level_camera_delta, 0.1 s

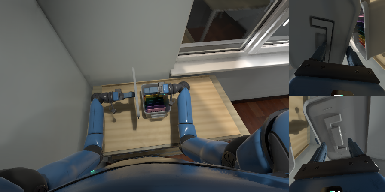R 8 574 399, -99 1 -13, 5 -90 -44, 68. L -60 616 407, 99 0 13, -7 86 50, 65. Base. Camera 855, 0 84 54, 100 0 0

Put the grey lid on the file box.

R513500524475501490460 L500500500500500500487 B500500500
